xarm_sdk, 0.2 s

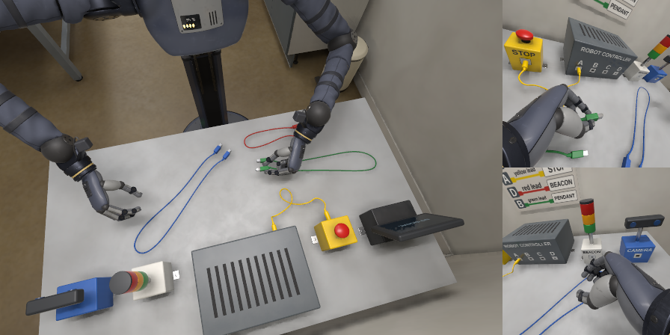R 496 -302 134, 18 67 -72, 97 -26 0, 26, tips 15 26 124, 21 67 125, 4 68 125, -12 68 122, -28 70 109. L 488 91 86, -14 -80 -58, -98 3 19, 2, tips 15 -33 124, 16 -55 126, 6 -45 63, -10 -43 56, -22 -42 51. Base. Camera 758 -65 826, -36 13 -92, 29 96 2
right.set_servo_cartesian([496.4, -301.6, 133.8, 179.9, -44.1, 74.9])
right.set_gripper_position(231)
right.move_thumb(15.1, 26.2, 124.3)
right.move_index(21.0, 67.1, 125.1)
right.move_middle(4.1, 67.5, 125.4)
right.move_ring(-12.4, 67.9, 121.7)
right.move_little(-27.7, 70.4, 109.3)
left.set_servo_cartesian([488.5, 90.8, 86.4, 161.6, -52.4, -77.2])
left.set_gripper_position(22)
left.move_thumb(14.8, -32.8, 124.4)
left.move_index(16.0, -55.5, 125.8)
left.move_middle(6.2, -45.0, 62.7)
left.move_ring(-10.3, -42.6, 55.8)
left.move_little(-21.9, -42.0, 50.6)
base.move(0.0, 0.0, 0.0)

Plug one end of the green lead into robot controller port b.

right.set_gripper_position(227)
right.move_thumb(15.1, 25.4, 124.5)
right.move_index(21.0, 66.8, 125.7)
right.move_middle(4.0, 67.8, 125.4)
right.move_little(-27.6, 69.5, 109.1)
left.set_servo_cartesian([494.9, 82.9, 90.9, 149.2, -54.3, -61.8])
left.set_gripper_position(0)
left.move_thumb(16.8, -46.8, 120.4)
left.move_index(19.0, -41.3, 120.7)
left.move_middle(6.2, -45.1, 62.6)
left.move_ring(-10.5, -42.8, 55.8)
left.move_little(-21.5, -42.0, 50.5)
